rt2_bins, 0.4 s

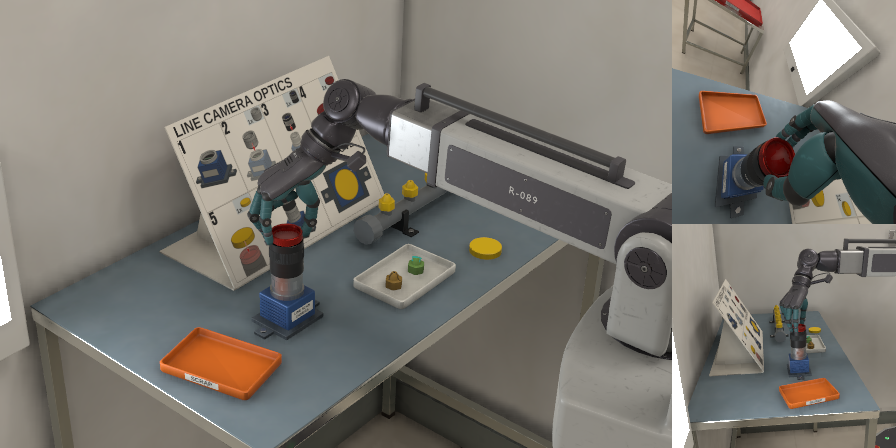R 648 -9 168, 0 0 -100, 70 71 0, 45, tips 14 15 122, 25 75 123, 7 74 123, -8 28 65, -17 31 57. Camera -174 1270 1079, 43 -75 -51, -87 -50 1

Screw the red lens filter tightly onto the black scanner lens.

0 128 128 128 128 129 76 174 129 128 128 128 128 128 128 128 128 128 129 127 128 128 128
